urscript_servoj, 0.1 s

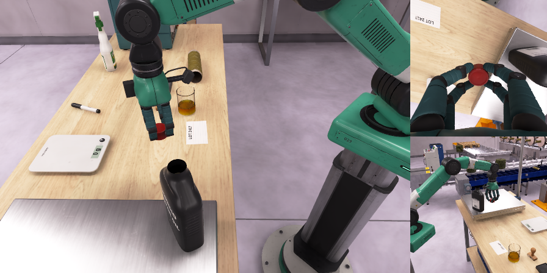R joints 36 46 61 0 73 -102, 551 -350 238, 0 0 -100, 39 92 0, 17, tips 19 -16 146, 18 16 146, -18 16 146, -18 -16 146. Torso joints 905. Camera 791 68 635, -50 -55 -67, -72 69 -2
servoj([0.6199, 0.7948, 1.0682, -0.0010, 1.2761, -1.7845])
rq_move(222)
set_thumb([0.019, -0.016, 0.146])
set_index([0.018, 0.016, 0.146])
set_middle([-0.018, 0.016, 0.146])
set_ring([-0.018, -0.016, 0.146])
set_torso([0.905])

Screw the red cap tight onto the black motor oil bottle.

servoj([0.5732, 0.7696, 0.9521, -0.0007, 1.4172, -1.9561])
rq_move(252)
set_thumb([0.018, -0.004, 0.141])
set_index([0.018, -0.002, 0.139])
set_middle([-0.018, -0.002, 0.139])
set_ring([-0.018, 0.001, 0.139])
